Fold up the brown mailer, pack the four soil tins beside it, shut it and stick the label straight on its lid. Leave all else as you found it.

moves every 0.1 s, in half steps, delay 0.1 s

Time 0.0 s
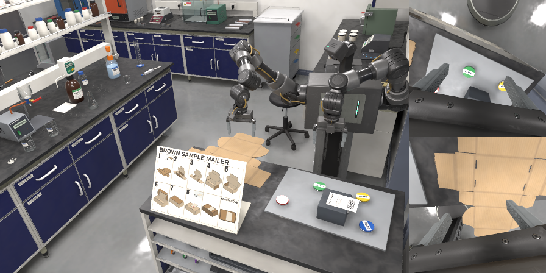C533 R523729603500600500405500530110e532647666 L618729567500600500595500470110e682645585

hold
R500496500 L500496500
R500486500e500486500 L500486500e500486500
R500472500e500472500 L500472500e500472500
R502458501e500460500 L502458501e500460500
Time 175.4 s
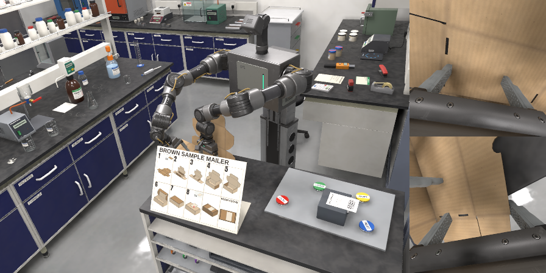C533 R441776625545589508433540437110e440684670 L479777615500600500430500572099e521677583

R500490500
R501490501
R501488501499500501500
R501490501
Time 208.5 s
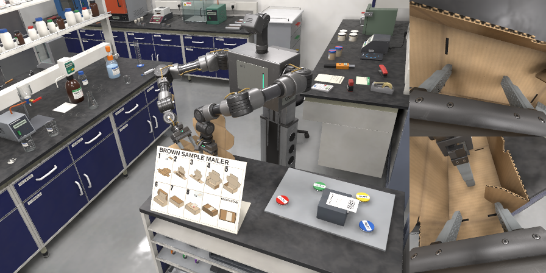C533 R455772638548571449428499431067e419694730 L479777615500600500431500572099e521677583

R485502513
R482502516
R480504522
R476504526 L501516499
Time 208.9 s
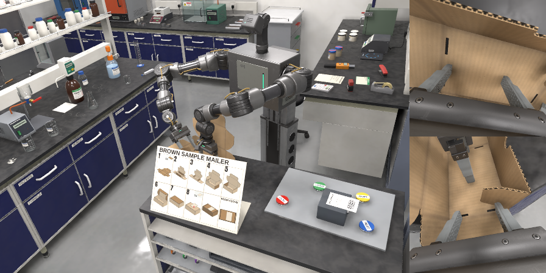C533 R453772640548571449428499431067e419692732 L479777615500600500431500572099e521677583

R474504528
R474502528 L501514499
R476502529
R477502531
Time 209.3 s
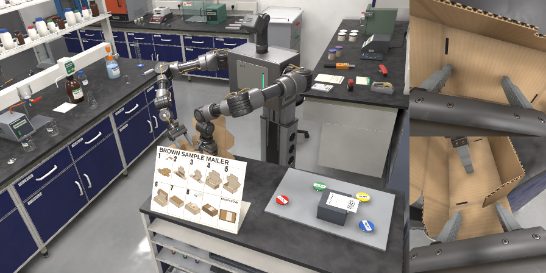C533 R448772646548571449428499431067e419692738 L479777615500600500431500572099e521677583

R479502532
R481502532
R486504533
R491504533
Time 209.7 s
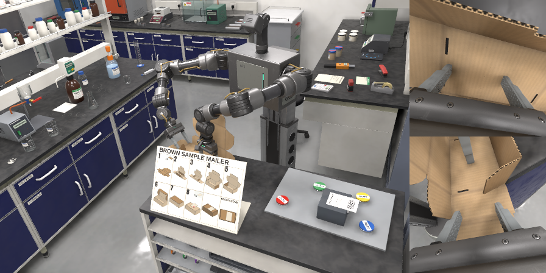C533 R444772653548571449428499431067e419691744 L479777615500600500431500572099e521677583

R503502532
R514502529e504492525
R522502526
R528502517
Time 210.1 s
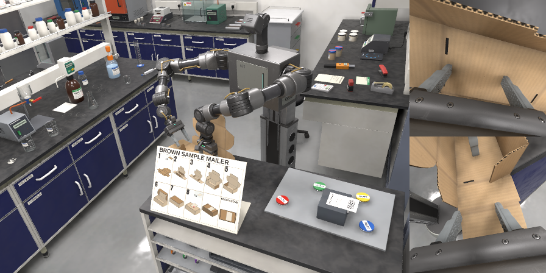C533 R444773660548571449428499431067e420690750 L479777615500600500431500572099e521677583

R528502502 L501516499
R528502485
R523502478
R520502478
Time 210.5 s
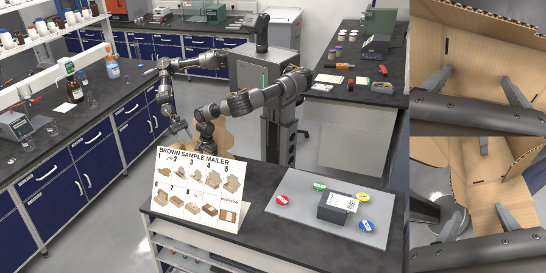C533 R450773661548571449428499431067e421690751 L479777615500600500431500572099e521677583

R513500483
R508500488
hold
R500502497
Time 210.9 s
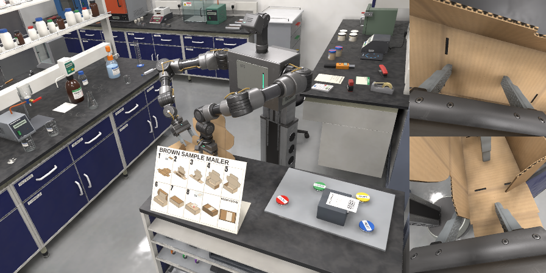C533 R453773658548571449428499431067e420691748 L479777615500600500431500572099e521677583

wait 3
R497500497
R496500496
R494502495
R493502493
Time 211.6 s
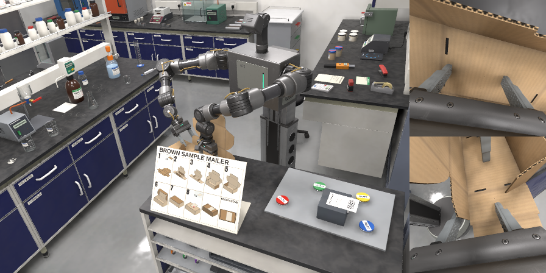C533 R453773658548571449428499431067e420691748 L479777615500600500431500572099e521677583

R491502492
R491500489
R490500488
R490498488
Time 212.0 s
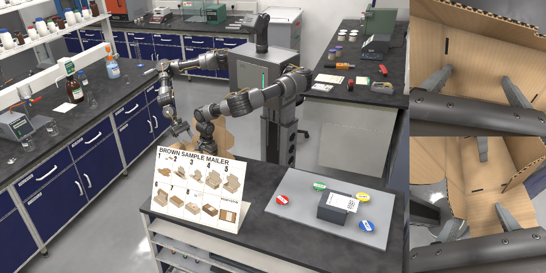C533 R452773656548571449428499431067e420692747 L479777615500600500431500572099e521677583

R491498489
R491498489
R491498489
R491498489
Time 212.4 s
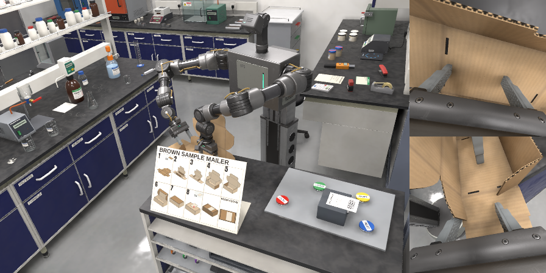C533 R450773655548571449428499431067e420691745 L479777615500600500431500572099e521677583

R492498488
R492500488
R494500486
R494500486
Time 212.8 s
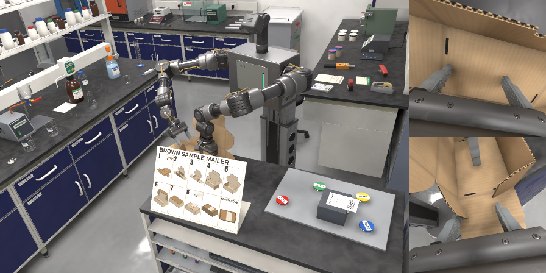C533 R449772652548571449428499431067e419691743 L479777615500600500431500572099e521677583

R497498486
R497498486
R497498486
R498500487
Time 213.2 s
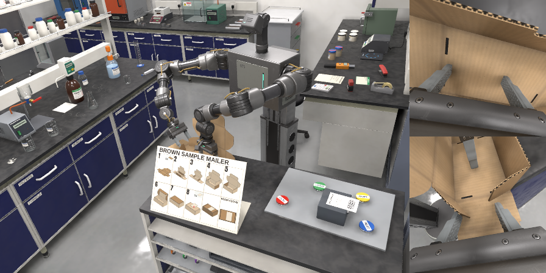C533 R448772650548571449428499431067e419691741 L479777615500600500431500572099e521677583

R499500486
R501500487
R502500486
R502500486
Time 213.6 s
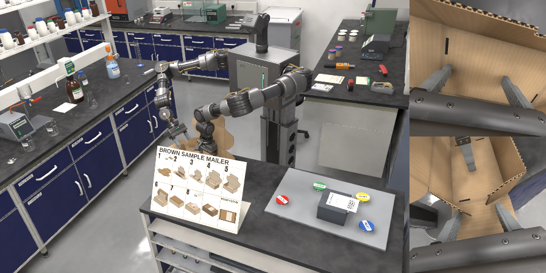C533 R448771648548571449428499431067e419691739 L479777615500600500431500572099e521677583

R502500486
R504502487e498496487
R504502487
R505500488
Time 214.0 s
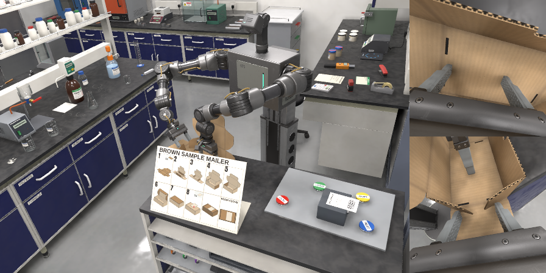C533 R449771645548571449428499431067e419691737 L479777615500600500431500572099e521677583

R507500487 L501514499
R507502487
R505502488
R505500488
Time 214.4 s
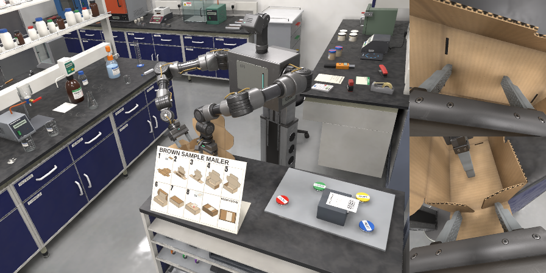C533 R451771643548571449428499431067e419691735 L479777615500600500431500572099e521677583

R507500487
R507502487
R507502487
R505502488
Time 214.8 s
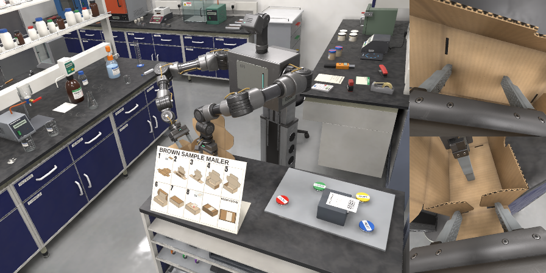C533 R452771641548571449428499431067e419692733 L479777615500600500431500572099e521677583

R507502490
R508502488
R509502487
R509504487
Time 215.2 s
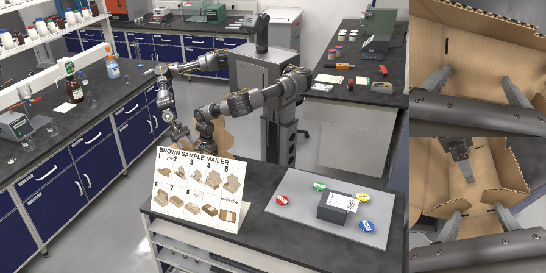C533 R453771640548571449428499431067e419692731 L479777615500600500431500572099e521677583

R508504488
R510504490
R510502490
R511502488
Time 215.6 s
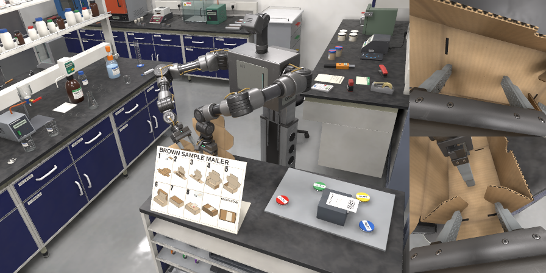C533 R455772638548571449428499431067e419693730 L479777615500600500431500572099e521677583

R509502487
R508502488
R507502490
R505502491
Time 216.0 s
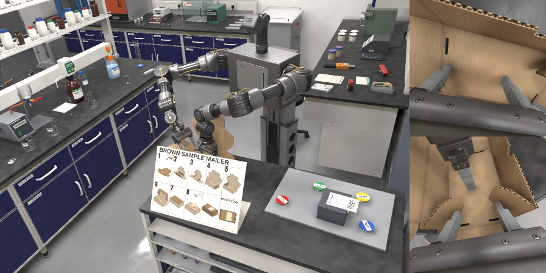C533 R457772636548571449428499431067e419694728 L479777615500600500431500572099e521677583

R504502493
hold
hold
hold
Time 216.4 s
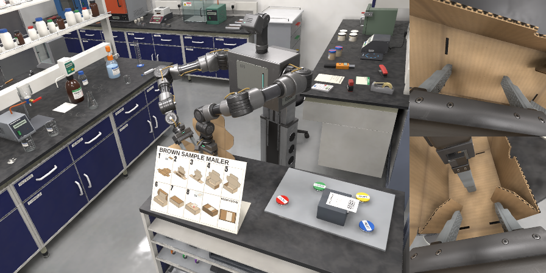C533 R458772635548571449428499431067e419694727 L479777615500600500431500572099e521677583

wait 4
R500502497500500500504
R501502496
R503502494500500500503
R503502494
R504502496
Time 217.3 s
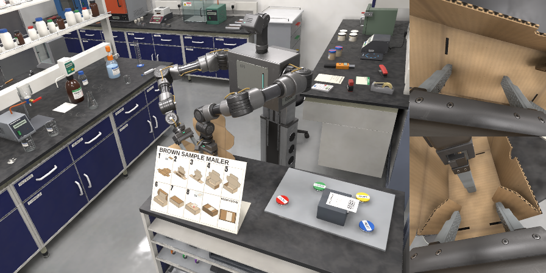C533 R458772635548571449428499431071e419694727 L479777615500600500431500572099e521677583

R504502493
R504502493500500500503
R503500494
R503500494
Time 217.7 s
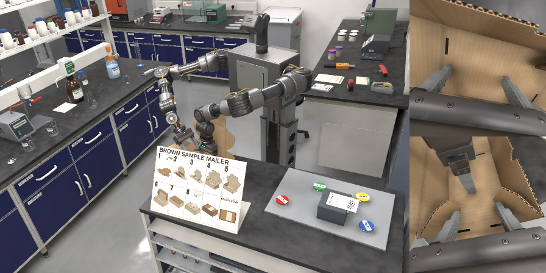C533 R459772634548571449428499431070e419694726 L479777615500600500431500572099e521677583

hold
hold
hold
hold
hold
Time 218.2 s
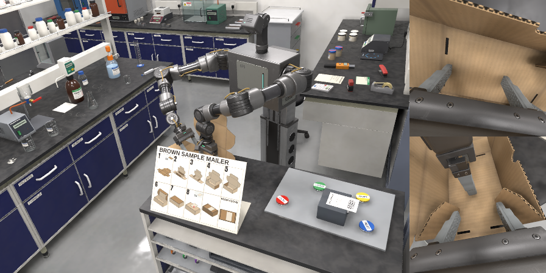C533 R459772633548571449428499431073e419694725 L479777615500600500431500572099e521677583

hold
hold
hold
hold
hold
hold
R500502497
hold
hold
R500502497
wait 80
R499502499
R497502500
R494502503
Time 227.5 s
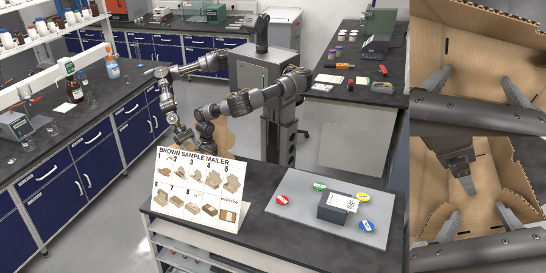C533 R459772633548571449428499431073e419695725 L479777615500600500431500572099e521677583

R492502506
R490502507
R489502509
R489500509
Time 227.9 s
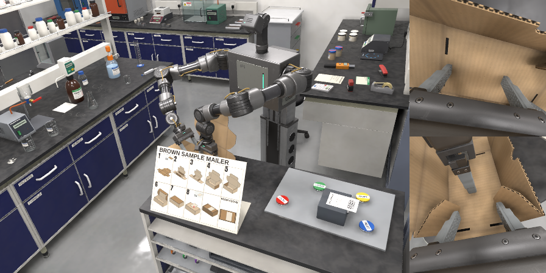C533 R458772635548571449428499431073e419694727 L479777615500600500431500572099e521677583

R489500509
R488500508
R488502508
R488502508
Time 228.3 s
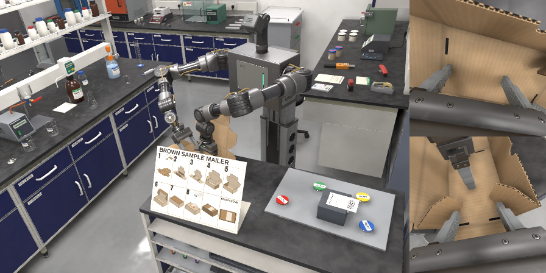C533 R456772637548571449428499431073e419694729 L479777615500600500431500572099e521677583

R490502507e499490504
R492502506e499490504
R492500506
R492502506 L501516499
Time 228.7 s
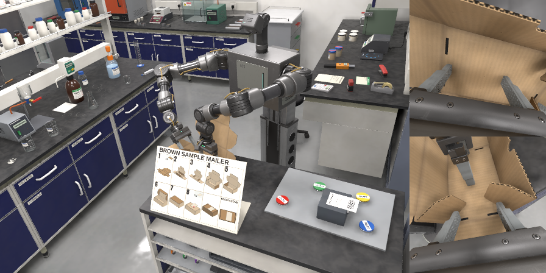C533 R454772638548571448428498431073e419692730 L479777615500600500431500572099e521677583

R493502505
R493502502
R494502503
R494502503
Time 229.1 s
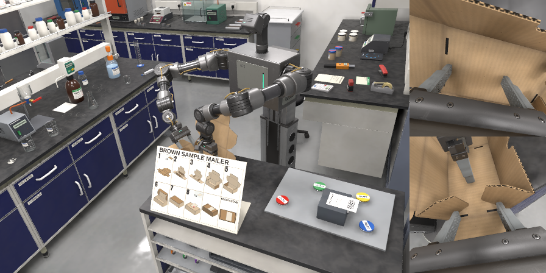C533 R453772640548571449428499431073e419692731 L479777615500600500431500572099e521677583

R494500503
hold
R496500502
R496502502
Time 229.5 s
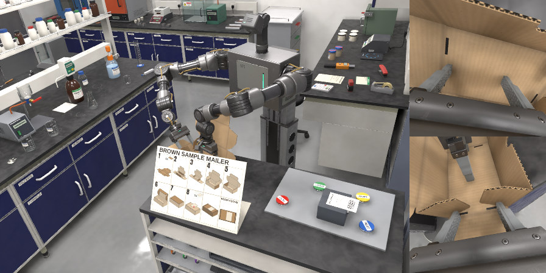C533 R452772641548571449428499431073e419692732 L479777615500600500431500572099e521677583

R496502502
R494502500
R493500502
R494500503
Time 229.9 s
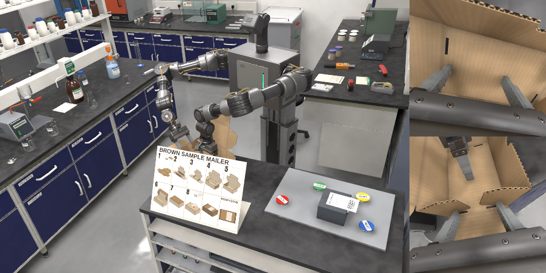C533 R452772641548571449428499431073e419692733 L479777615500600500431500572099e521677583

R496502502
R496502502
R496502502
R496502502
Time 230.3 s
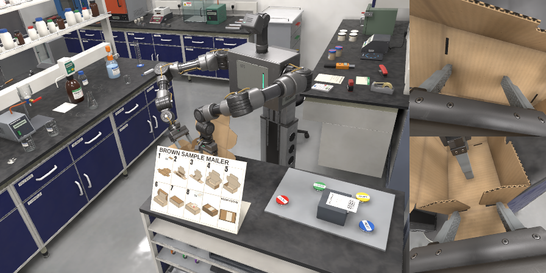C533 R451772642548571449428499431073e419692734 L479777615500600500431500572099e521677583

R496502502
R494500500
R496500502
hold
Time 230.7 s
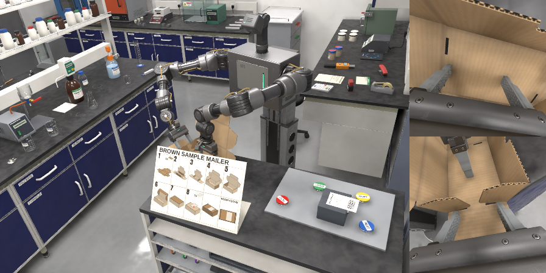C533 R450772643548571449428499431073e419692734 L479777615500600500431500572099e521677583

R497502500
hold
hold
hold
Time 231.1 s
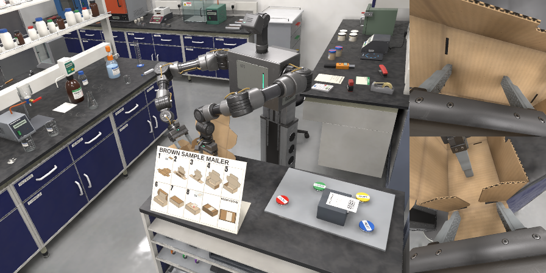C533 R450772643548571449428499431073e419692735 L479777615500600500431500572099e521677583

R499498499503500503504
R499494499506500505500
R499490499509500508500
R497486500513500512500
R497482500518500516500
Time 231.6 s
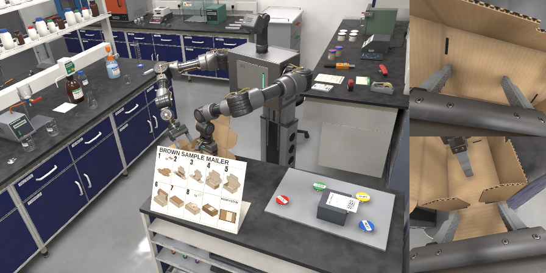C533 R450771643545575451428498431077e418690733 L479777615500600500431500572099e521677583

R496478499521500519503
R497478500521500519500
R497476500522500520503
R497476500522500520500
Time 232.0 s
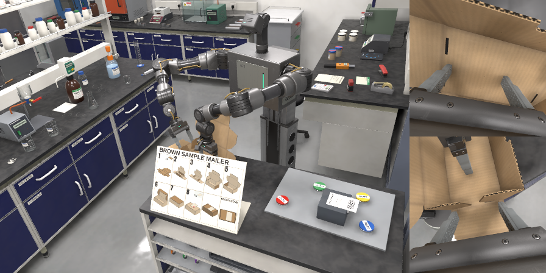C533 R449766644535585461428498431080e418682727 L479777615500600500431500572099e521677583

R498476496522500520503
R501478496522500520500e512448434
R501478496522500520503
R503478494522500520500
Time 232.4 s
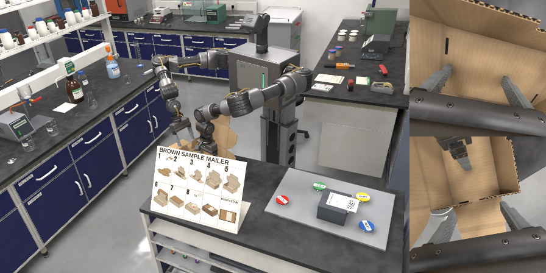C533 R450761644522594475428498431086e419672716 L479777615500600500431500572099e521677583

R504478493522500520500 L501514499
R508486488521500519500
R512490484521500519500
R515500484518500516500
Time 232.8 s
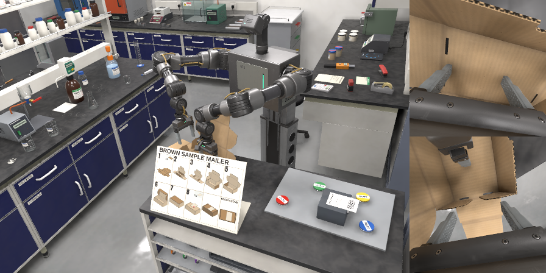C533 R451757642508599490428498431089e423664701 L479777615500600500431500572099e521677583

R511506485513500512505
R505512491507500507500
R500514497
R499510499501500499497
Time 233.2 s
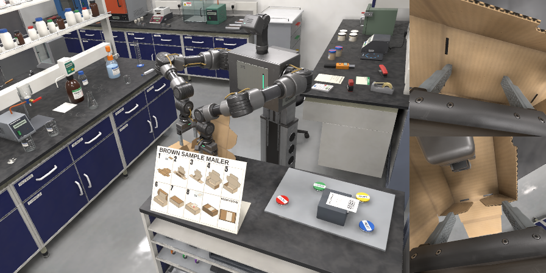C533 R453757640499600499428499431094e429662689 L479777615500600500431500572099e521677583

hold
R500500497500500500500
hold
hold
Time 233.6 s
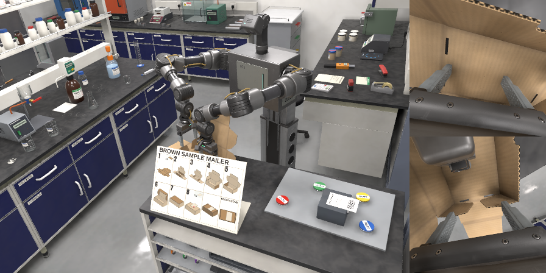C533 R453758640499600500428499431091e429663689 L479777615500600500431500572099e521677583

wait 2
R499502499
R499506499
R499508499500500500496
hold
R499504499
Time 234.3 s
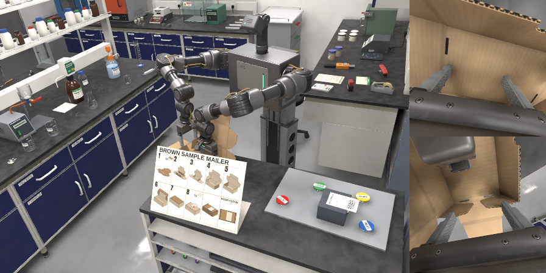C533 R453759640499600500428499431091e429663688 L479777615500600500431500572099e521677583

R499504499500500500496
hold
R499504499500500500496
hold
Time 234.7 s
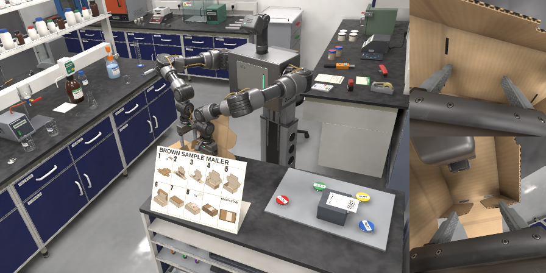C533 R453759640499600499428499431083e429663688 L479777615500600500431500572099e521677583

R499504499500500500496
hold
hold
R499504499501500499496
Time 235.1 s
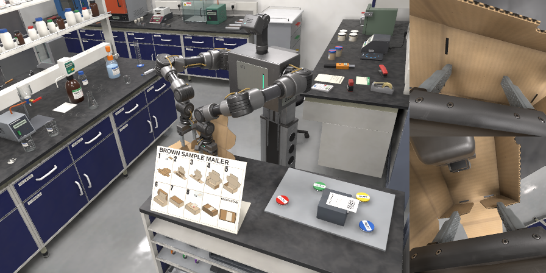C533 R453759640498600499428498431074e429663688 L479777615500600500431500572099e521677583

hold
R499506499500500500496
hold
hold
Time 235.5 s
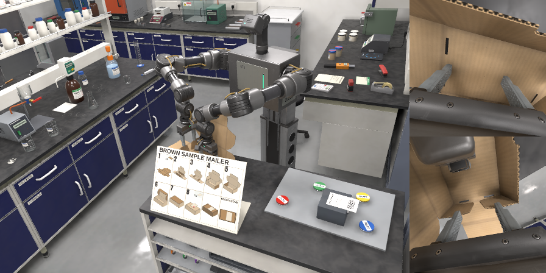C533 R453760640499600499428499431066e429664688 L479777615500600500431500572099e521677583

hold
R499506499501500499496
hold
hold
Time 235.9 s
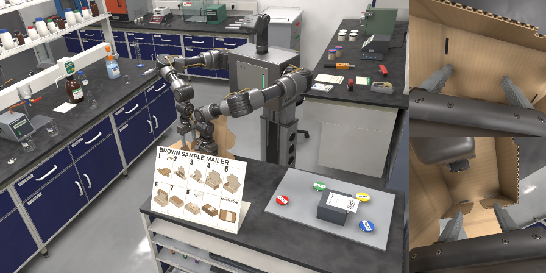C533 R453760640499600499428499431062e429664688 L479777615500600500431500572099e521677583

hold
R499506499500500500496
R499508499
R499508499501500499497
hold
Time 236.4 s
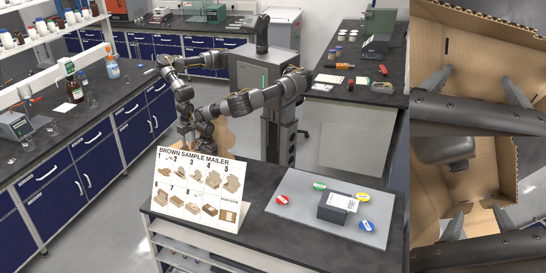C533 R453760640498600499428498431054e429664688 L479777615500600500431500572099e521677583

hold
L500516500
hold
hold
R497508497
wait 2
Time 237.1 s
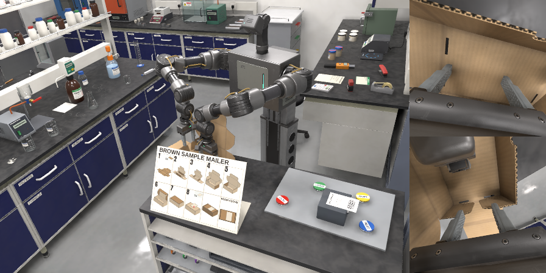C533 R453760640498600499428498431054e429664688 L479777615500600500431500572099e521677583

hold
R499498499
R497490500501498499500
R487484505496492496500
R478484509488484495505
